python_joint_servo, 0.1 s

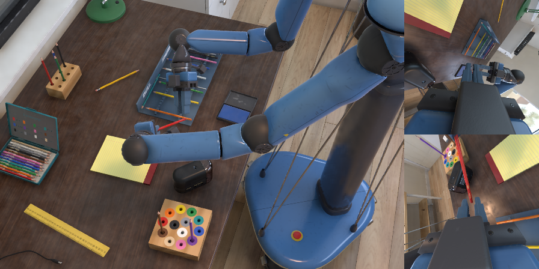R joints 7 4 94 48 -94 -45, 485 -99 151, 12 74 -67, 71 -53 -46, 17. L joints -6 35 56 48 -100 6, 585 1 200, -23 -72 -66, 2 -68 73, 6. Torso joints 739. Base. Camera 564 850 1357, -8 -57 -82, -98 18 -2
right.servo_j([0.126, 0.069, 1.637, 0.842, -1.637, -0.777])
right.gripper.move(0.017)
left.servo_j([-0.098, 0.614, 0.979, 0.844, -1.741, 0.099])
left.gripper.move(0.006)
torso.move(0.739)
base.move(0.000, 0.000, 0.000)

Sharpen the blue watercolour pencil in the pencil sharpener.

right.servo_j([0.217, 0.037, 1.720, 0.773, -1.675, -0.696])
left.servo_j([-0.107, 0.562, 1.140, 0.726, -1.736, 0.217])
left.gripper.move(0.000)
